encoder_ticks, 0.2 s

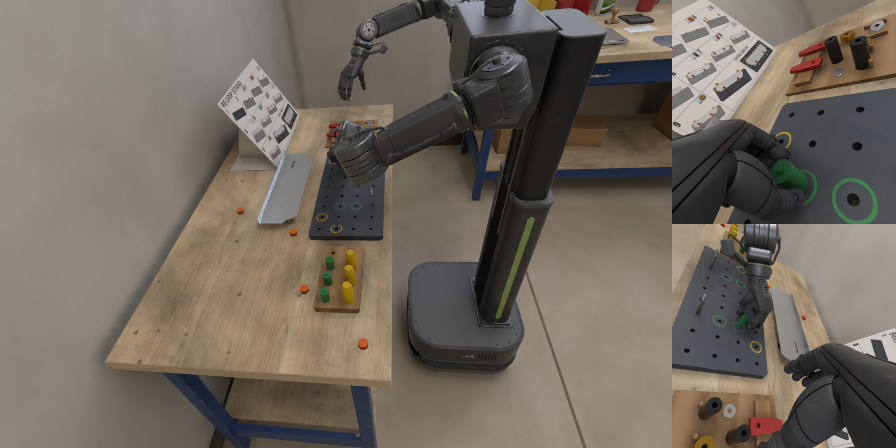R joints 31 90 -42 113 110 -50 -42, 421 -345 1035, 0 0 -100, 58 82 0, 81, tips 13 -10 103, 18 89 104, 3 90 105, -11 90 102, -24 88 86. L joints 69 16 -103 95 41 -42 56, 451 -101 889, -9 -11 -99, -70 71 -1, 15, tips 13 -26 105, 21 -54 105, 5 -51 105, -9 -36 47, -18 -35 43. Torso joints 809. Base. Camera 284 941 1593, 16 -72 -68, -99 -11 -11
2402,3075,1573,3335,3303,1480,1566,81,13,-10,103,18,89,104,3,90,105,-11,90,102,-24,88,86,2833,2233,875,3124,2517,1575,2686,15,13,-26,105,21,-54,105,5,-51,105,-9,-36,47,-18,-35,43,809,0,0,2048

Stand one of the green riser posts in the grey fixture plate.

2401,3075,1573,3335,3303,1480,1566,81,13,-10,103,18,89,104,3,90,105,-11,90,102,-24,88,86,2823,2230,873,3113,2509,1582,2685,0,14,-35,102,19,-47,103,5,-49,104,-9,-36,47,-18,-35,43,809,0,0,2048
